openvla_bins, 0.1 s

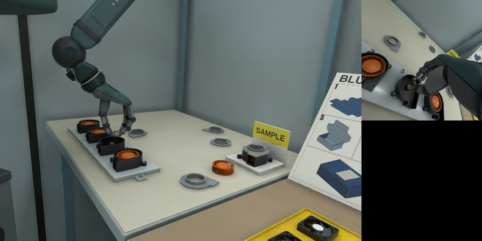R -183 25 735, -5 97 25, 89 -7 45, 22, tips 15 26 124, 24 64 125, 6 63 125. Base. Camera 286, 5 -97 -24

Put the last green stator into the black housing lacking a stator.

126 132 129 128 127 129 18 128 128 128 128 128 128 128 128 128 128 128 128
